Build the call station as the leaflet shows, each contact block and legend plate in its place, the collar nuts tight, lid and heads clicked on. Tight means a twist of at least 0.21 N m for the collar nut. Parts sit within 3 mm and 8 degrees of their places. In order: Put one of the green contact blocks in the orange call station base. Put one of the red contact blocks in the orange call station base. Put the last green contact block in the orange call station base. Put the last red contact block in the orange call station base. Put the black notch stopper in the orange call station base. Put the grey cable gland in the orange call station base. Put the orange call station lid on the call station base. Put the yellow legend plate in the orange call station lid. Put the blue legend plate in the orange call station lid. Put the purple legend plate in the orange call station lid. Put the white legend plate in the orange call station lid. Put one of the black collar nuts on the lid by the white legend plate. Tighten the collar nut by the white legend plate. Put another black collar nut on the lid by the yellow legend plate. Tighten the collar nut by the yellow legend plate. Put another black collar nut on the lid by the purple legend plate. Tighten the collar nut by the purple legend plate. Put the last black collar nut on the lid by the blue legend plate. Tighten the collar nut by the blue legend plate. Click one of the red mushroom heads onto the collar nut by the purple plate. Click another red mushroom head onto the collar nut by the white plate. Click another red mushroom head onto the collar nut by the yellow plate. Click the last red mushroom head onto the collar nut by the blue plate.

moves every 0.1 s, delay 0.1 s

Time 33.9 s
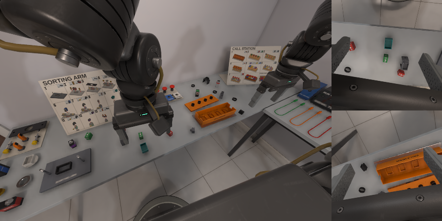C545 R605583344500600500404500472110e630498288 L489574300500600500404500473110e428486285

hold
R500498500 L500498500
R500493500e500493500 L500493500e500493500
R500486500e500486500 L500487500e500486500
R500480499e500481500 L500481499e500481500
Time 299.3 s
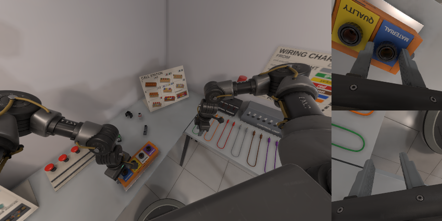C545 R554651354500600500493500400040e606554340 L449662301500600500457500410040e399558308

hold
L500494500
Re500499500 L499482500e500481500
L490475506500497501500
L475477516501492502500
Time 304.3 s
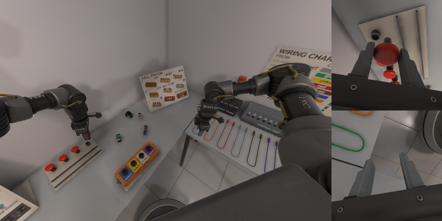C545 R554651354500600500493500400040e606554340 L388649347480598493536501407038e385554300

L558499491499501499500e525487514
L558498491
L557498492500501500500
L557498492500501500500e533494515
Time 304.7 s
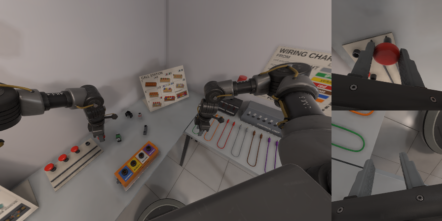C545 R554650354500600500493500400040e606554340 L409648343480598493535501407038e394548305

L558499492e536493515
L558498492500501500500e538497514
L558499491e539495512
L557498491500501499500e545493511
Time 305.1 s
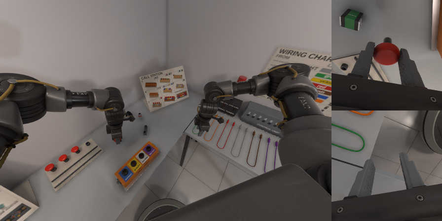C545 R554651354500600500493500400040e606554340 L433648340480598493534501406038e408548311

L557498491
L557498492500501500500
L558498492500501500500
L551501493500501500500
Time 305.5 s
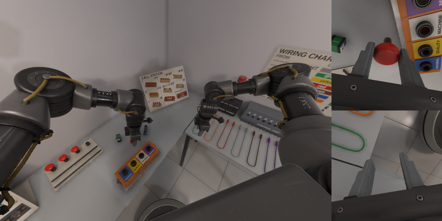C545 R554651354500600500493500400040e606554340 L457647336480598494533501406038e426546315

L543506493
L529511495
L515513498
L505512500
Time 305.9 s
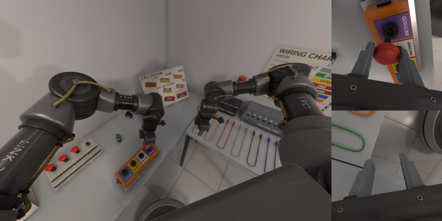C545 R554651354500600500493500400040e606554340 L475650333480598494532501405038e441550315

hold
hold
L500500499
hold
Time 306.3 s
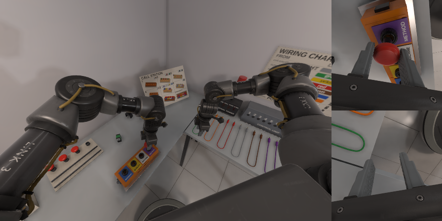C545 R554651354500600500493500400040e606554340 L476652333480598494532501405038e443552315

hold
L500501500
L500502499499500500500
L501502499
L500503499
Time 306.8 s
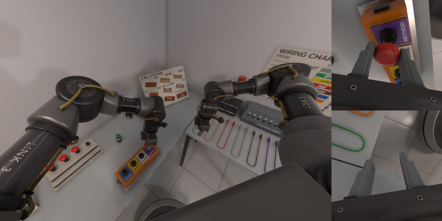C545 R554651354500600500493500400040e606554340 L476653333480598493532500405038e443552315

L500504500
L500504500
L500504500
L500504500
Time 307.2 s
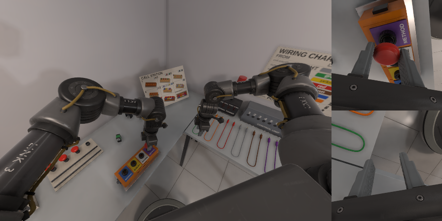C545 R554651354500600500493500400040e606554340 L476654333480598493532500405038e444554315

hold
L500499500
hold
hold
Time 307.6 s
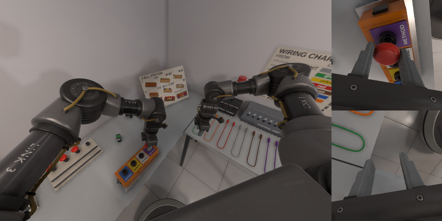C545 R554651354500600500493500400040e606554340 L476655333480598493532500405038e444554315

hold
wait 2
L500504500
L500507499
L500510499
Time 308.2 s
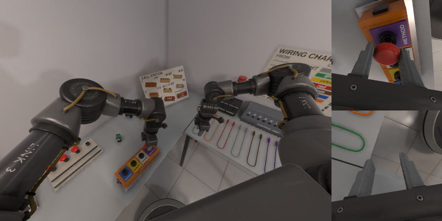C545 R554651354500600500493500400040e606554341 L476655333480598493532500405038e444554315

L500511500
L500510500
L500512500
L500514500500501499500
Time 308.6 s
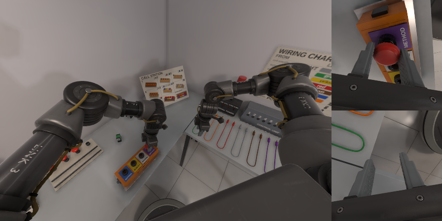C545 R554651354500600501493501400040e606554341 L476658333480598493533500405038e445556316

L500513500
L500510500
hold
L500504500
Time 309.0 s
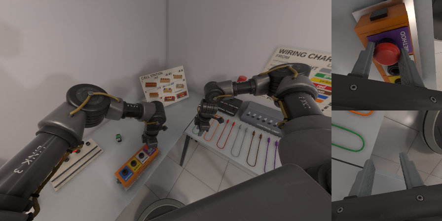C545 R554651354500600501493501400040e606554341 L476660333480598493532500405038e445558316

L500501500
hold
L500500500
hold
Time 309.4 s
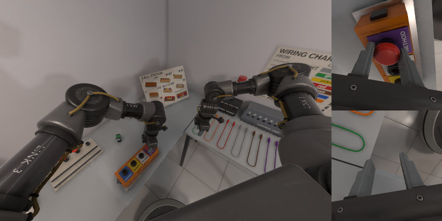C545 R554651354500600500493500400040e606554340 L476660333480598493532500405038e445558315

hold
L500500500500500500510
L500500500500500500509
hold
hold
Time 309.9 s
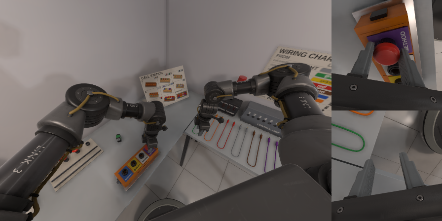C545 R554651354500600500493500400040e606554340 L476660333480598493532500405046e445558315

L500498499
L499488499
L495477500
L479475501
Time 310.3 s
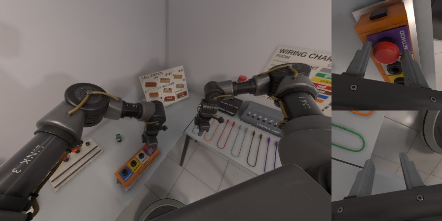C545 R554651354500600500493500400040e606554340 L476658332480598493532500405047e444557315

L462481501500499500500
L449491501
L443499501
L442503501500499500500
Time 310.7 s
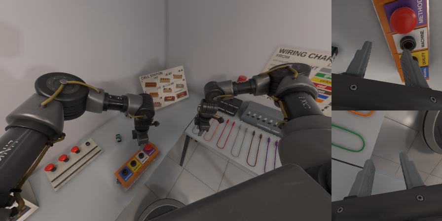C545 R554651354500600500493500400040e606554340 L463650333480598494533500405047e431549315

L442503501500499500500
L442503501
L441503501500499500500
L441503501
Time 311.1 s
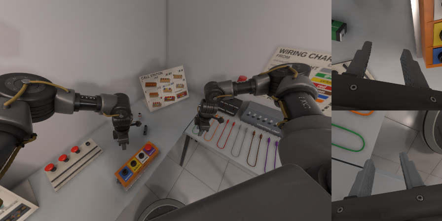C545 R554651354500600500493500400040e606554340 L442651334481598493533500406047e411548312

L441503501500499500500
L443503501
L442503502500499500500
L442503502e465505480
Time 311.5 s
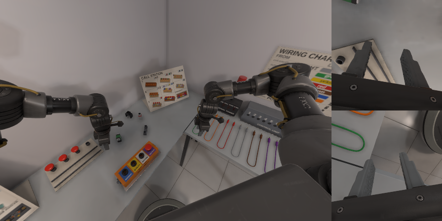C545 R554651354500600500493500400040e607554340 L415653335481598493535500406047e394548305

L441503501500499500500
L442503501e472509481
L442502502e474511481
L445503501500499500500e479508484
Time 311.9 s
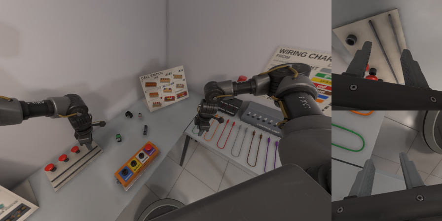C545 R554651354500600500493500400040e606554340 L393654336481598492536500407047e381550297

L449503501e484505488
L458502501e488506491
L469501501e491509493
L484501500
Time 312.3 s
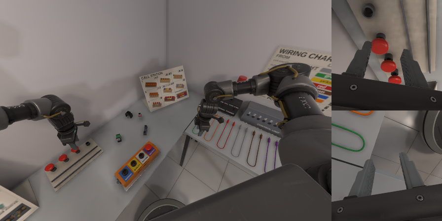C545 R554651354500600500493500400040e606554340 L371655337482598492536499407047e374553292

hold
hold
L501499500
hold
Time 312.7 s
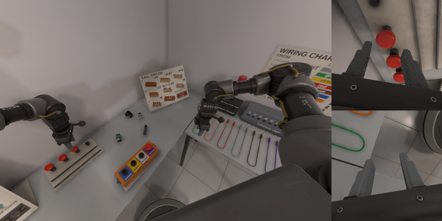C545 R554650354500600500493500400040e607554340 L365655337481598492536499407047e373554291

hold
L498509500501499501505
L497519500
L495527499500499501500
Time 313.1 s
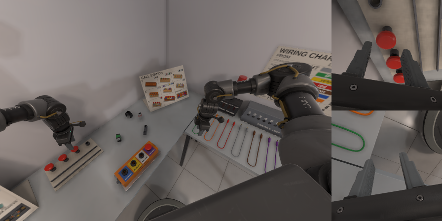C545 R554650354500600500493500400040e606554340 L365657337481598493537500407047e373555291

L494528499
L495524498
L497517498
L499509499
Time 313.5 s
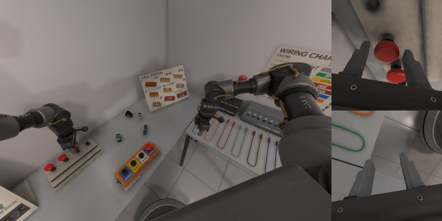C545 R554650353500600500493500400040e607554340 L363668336480598492538500407052e375563292

hold
hold
hold
L499500500500500500460
L499500500500500500460
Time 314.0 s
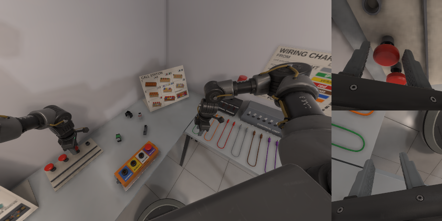C545 R554650354500600500493500400040e606554340 L362669336480598492538500407052e375565292

L500500499500500500460
L501500499500500500460
L500500500500500500490
L500500500500500500490
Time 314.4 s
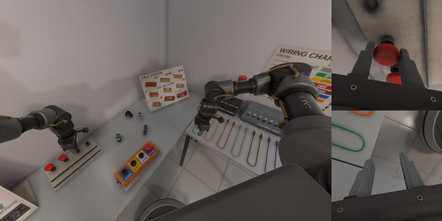C545 R554650354500600500493500400040e606554340 L362669336480598492538501407038e375565292

L500493500500500500490
L500481500
L501466500
L504454499
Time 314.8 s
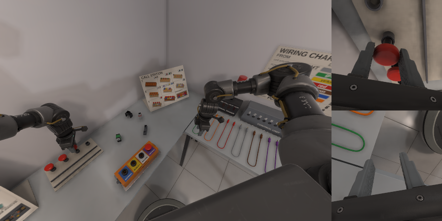C545 R554650354500600500493500400040e607554340 L362664336480598493538501407038e374562292

L517456497
L536469495
L551484494499501500500
L557494494
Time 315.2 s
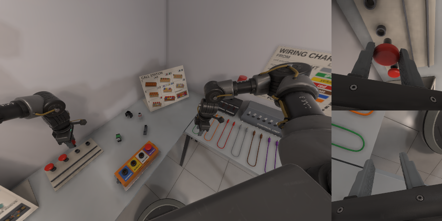C545 R554650354500600500493500400040e607554341 L372649335480598493537501407038e372551290

L559498493
L558499493500501499500e522494518
L558498493e526491520
L558498492e528492520
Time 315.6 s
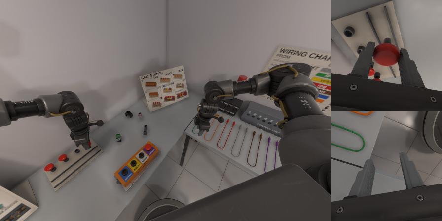C545 R554651354500600500493500400040e607554340 L396648332480598493536501407038e378549295

L559499492e532497521
L558498493499501500500e537494522
L558498493e541494522
L558498493500501500500
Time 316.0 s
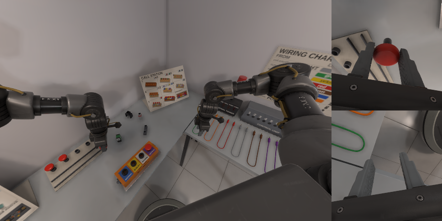C545 R554651354500600500493500400040e606554340 L420648329480598493535501406038e391546303

L559498493500501499500e545495518
L558498493500501499500e548493516
L557498493500501500500e548496514
L558498493500501500500e548502512
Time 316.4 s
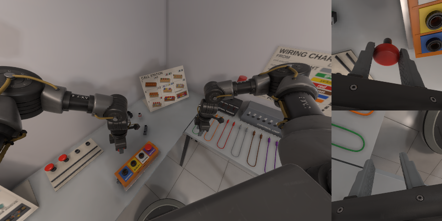C545 R554651354500600500493500400040e606554340 L445647325480598493534501406038e410544311

L553501493e544506509
L543506494500501499500e536509506
L529511497
L515514499
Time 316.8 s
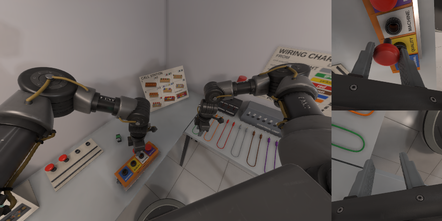C545 R554651354500600500493500400040e606554340 L463648323480598493533500406038e428546315

L505513499500500500500
hold
hold
hold
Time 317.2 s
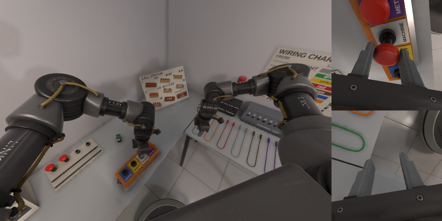C545 R554652354500600500493500400040e606554340 L468653322480598493533500405038e433551315

L500500500
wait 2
L500501500
hold
L500502500
